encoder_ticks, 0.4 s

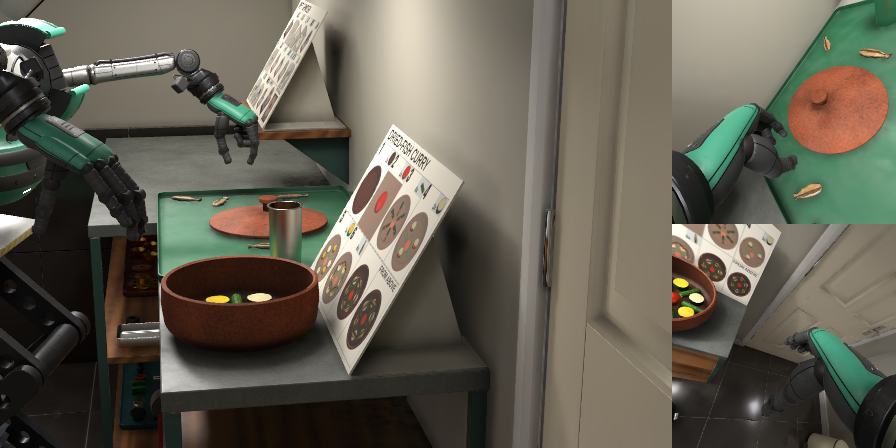R joints 73 128 -52 136 103 -55 17, 340 -400 247, 1 0 -100, 100 0 1, 96, tips 15 -12 123, 21 106 124, 4 106 125, -13 107 122, -28 104 102. L joints 118 122 -104 106 94 -60 -28, 338 582 119, 2 5 -100, -99 14 -1, 20, tips 15 -23 124, 15 -71 125, 7 -44 74, -10 -40 66, -22 -39 60. Torso joints 239. Base. Camera 736 -1566 582, -9 96 -27, 100 9 0
2876,3502,1461,3597,3224,1419,2239,96,15,-12,123,21,106,124,4,106,125,-13,107,122,-28,104,102,3386,3439,865,3249,3122,1360,1733,20,15,-23,124,15,-71,125,7,-44,74,-10,-40,66,-22,-39,60,239,0,0,2048

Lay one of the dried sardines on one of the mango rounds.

2876,3502,1462,3596,3224,1418,2238,96,15,-12,123,21,106,124,4,106,125,-13,107,122,-28,104,102,3415,3460,829,3087,3197,1331,1513,19,15,-23,124,15,-71,125,7,-44,74,-10,-41,66,-21,-39,60,239,0,0,2048
